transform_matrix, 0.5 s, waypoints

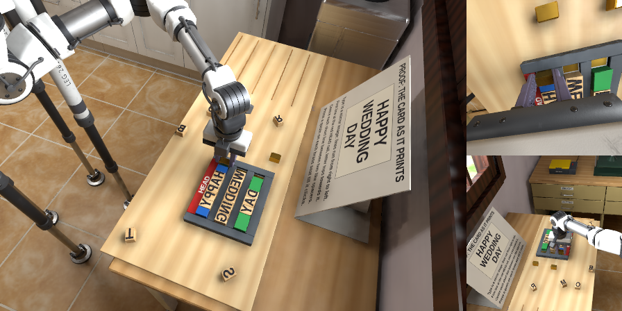R 660 245 52, -1 0 -100, 96 27 -1, 29. Base. Camera 897 -122 710, -28 49 -82, 81 58 7
matrix: -0.273 0.962 -0.010 0.660 0.962 0.273 0.000 0.245 0.003 -0.010 -1.000 0.052; gripper: 0.029
base: 0.000 0.000 0.000

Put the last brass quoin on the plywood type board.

matrix: -0.273 0.962 -0.010 0.631 0.962 0.273 0.001 0.285 0.003 -0.010 -1.000 0.077; gripper: 0.019
